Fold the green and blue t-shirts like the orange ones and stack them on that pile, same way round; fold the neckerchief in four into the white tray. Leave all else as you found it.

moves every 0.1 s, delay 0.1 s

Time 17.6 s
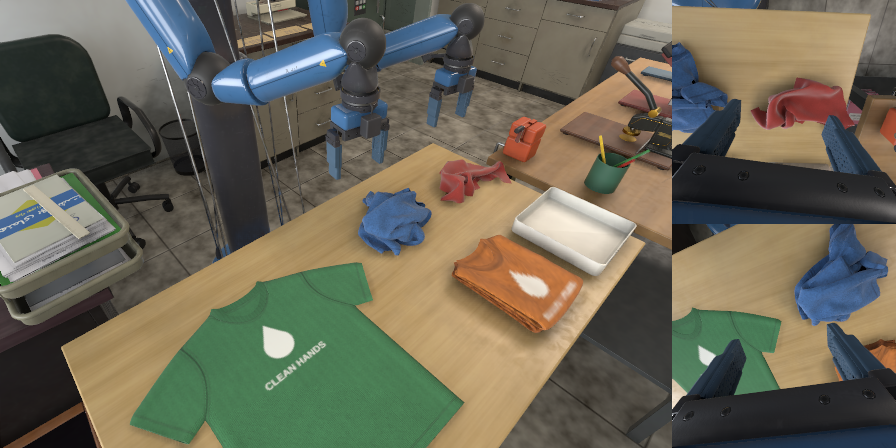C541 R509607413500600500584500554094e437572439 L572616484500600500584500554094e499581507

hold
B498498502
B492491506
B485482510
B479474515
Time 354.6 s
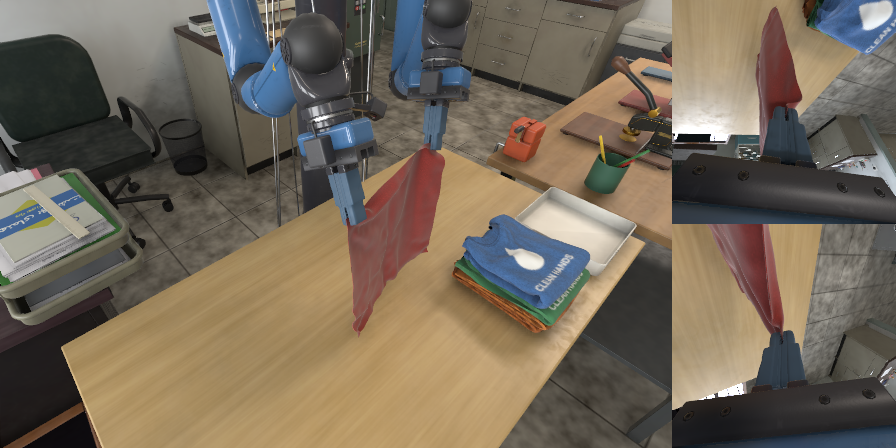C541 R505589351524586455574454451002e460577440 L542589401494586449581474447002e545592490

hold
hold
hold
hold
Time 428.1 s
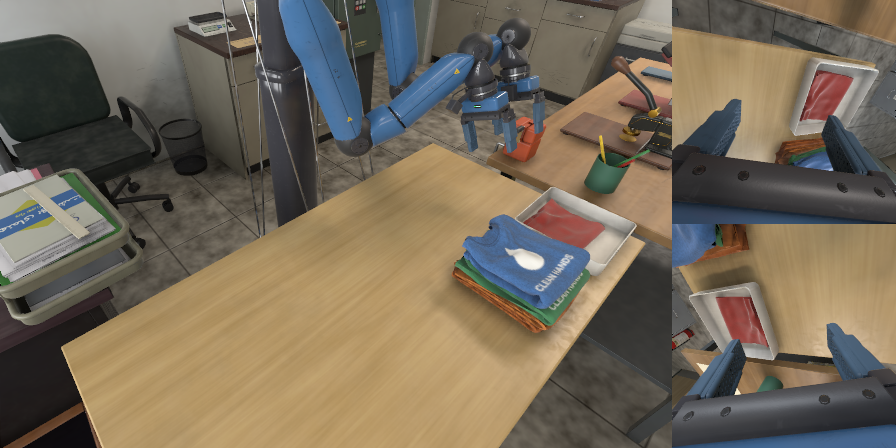C541 R595622455533591475443541571093e511612456 L618621475521591464563460433094e552615532

hold
hold
hold
hold
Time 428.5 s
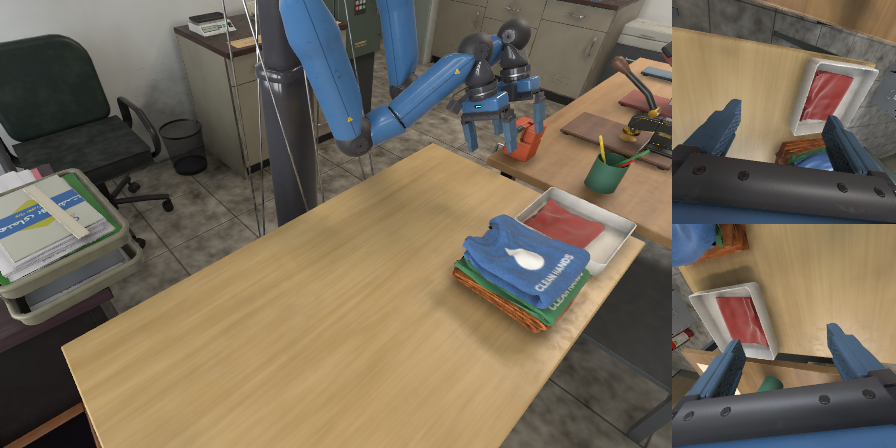C541 R595622455533591475443541571093e511612456 L618621475521591464563460433094e552615532

hold
hold
hold
hold
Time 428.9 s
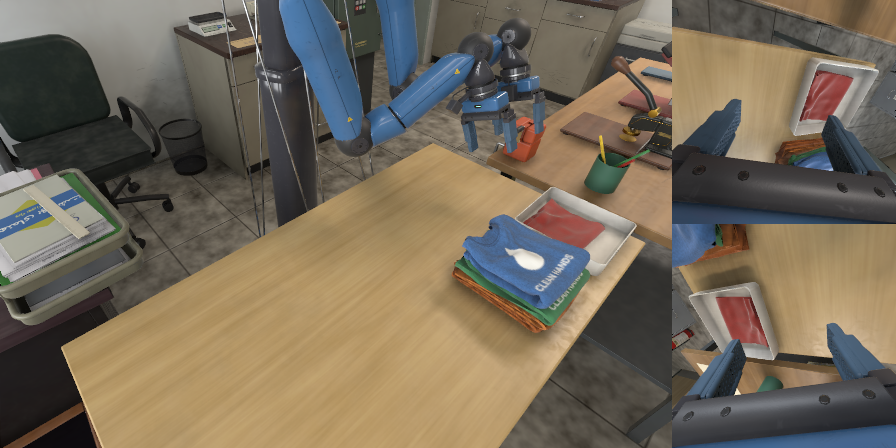C541 R595622455533591475443541571093e511612456 L618621475521591464563460433094e552615532

hold
hold
hold
hold
hold
hold
L500500500
done
